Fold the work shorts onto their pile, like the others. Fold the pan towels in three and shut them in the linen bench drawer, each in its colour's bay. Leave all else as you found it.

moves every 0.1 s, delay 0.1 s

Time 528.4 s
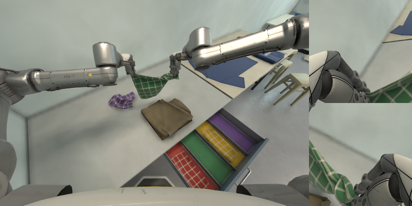C551 R530600385497600494461505592000t517542635i527554636m507555636r488551631e614518320 L473598381511598517493518402000t517456635i525446636m507448635r489449632e383560311 E500552

R499499501496513500500t502520492 Lt502480492
R499498501496513500500t502520492 Lt502480493
R500499501496513500500t502520492 Lt502480493
R500499501496513500500t502520492 Lt502480492
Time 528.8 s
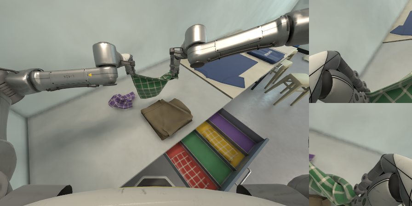C551 R530600386495599487482511598000t517542635i527554636m506555636r488551631e610517323 L473598381511598517493518402000t517456635i525446636m507448636r489449632e383560311 E500552

R500499501496513501500t502520492 Lt502480492
R500499502496514501500t502520492 Lt502481492
R500499502497514502500t502520492e491499505 Lt502481492
R500499501498513503500t502520492 Lt502480493
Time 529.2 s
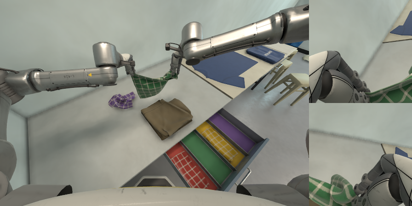C551 R530600387491598483500517599000t517542635i526554636m506555636r488551631e607517324 L473598381511598517493518402000t517456635i525446636m507448636r489449632e383560311 E500552

R501499500499513503500t502521492 Lt502480493
R501499501498514503500t502521492 Lt502480493
R501499502498514504500t502521492 Lt502480492
R501499502499513504500t502521492 Lt502480492
